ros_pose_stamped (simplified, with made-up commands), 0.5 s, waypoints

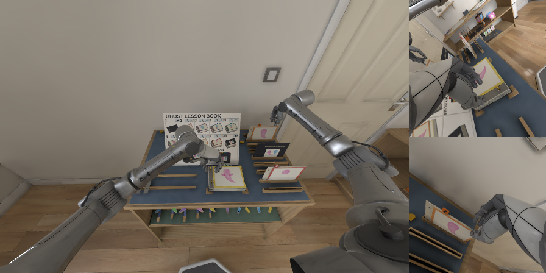R 730 -586 965, -1 0 -100, 98 -18 -1, 18, tips 16 34 134, 25 68 136, 6 68 136, -11 69 132. L 518 -133 897, 0 0 -100, 19 98 0, 29, tips 15 -28 134, 26 -73 135, 7 -73 135, -11 -43 71. Base. Head -12 41. Camera 138 -20 1464, 73 -15 -67, -20 -98 0
right_pose: {position: {x: 0.7297, y: -0.5863, z: 0.9651}, orientation: {x: -0.768, y: -0.640, z: 0.003, w: 0.002}}
right_gripper: {position: 0.0179}
right_thumb: {thumb_x: 0.0158, thumb_y: 0.0336, thumb_z: 0.1339}
right_index: {index_x: 0.0248, index_y: 0.0678, index_z: 0.1357}
right_middle: {middle_x: 0.0063, middle_y: 0.0676, middle_z: 0.1355}
right_ring: {ring_x: -0.0111, ring_y: 0.0686, ring_z: 0.1315}
left_pose: {position: {x: 0.5180, y: -0.1328, z: 0.8972}, orientation: {x: -0.098, y: -0.995, z: 0.001, w: 0.001}}
left_gripper: {position: 0.0292}
left_thumb: {thumb_x: 0.0149, thumb_y: -0.0279, thumb_z: 0.1338}
left_index: {index_x: 0.0258, index_y: -0.0731, index_z: 0.1353}
left_middle: {middle_x: 0.0068, middle_y: -0.0735, middle_z: 0.1351}
left_ring: {ring_x: -0.0107, ring_y: -0.0434, ring_z: 0.0710}
base: {forward: 0.0000, left: 0.0000, turn_left: 0.000}
head: {pan: -0.205, tilt: 0.724}

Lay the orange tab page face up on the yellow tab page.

right_pose: {position: {x: 0.7302, y: -0.5854, z: 0.9216}, orientation: {x: -0.768, y: -0.640, z: 0.000, w: -0.001}}
right_thumb: {thumb_x: 0.0151, thumb_y: 0.0336, thumb_z: 0.1338}
right_index: {index_x: 0.0243, index_y: 0.0674, index_z: 0.1352}
right_ring: {ring_x: -0.0111, ring_y: 0.0690, ring_z: 0.1316}
left_pose: {position: {x: 0.5180, y: -0.1329, z: 0.8971}, orientation: {x: -0.098, y: -0.995, z: 0.001, w: 0.001}}
left_gripper: {position: 0.0291}
left_thumb: {thumb_x: 0.0153, thumb_y: -0.0285, thumb_z: 0.1338}
left_index: {index_x: 0.0258, index_y: -0.0733, index_z: 0.1354}
left_middle: {middle_x: 0.0068, middle_y: -0.0736, middle_z: 0.1350}
left_ring: {ring_x: -0.0107, ring_y: -0.0430, ring_z: 0.0705}
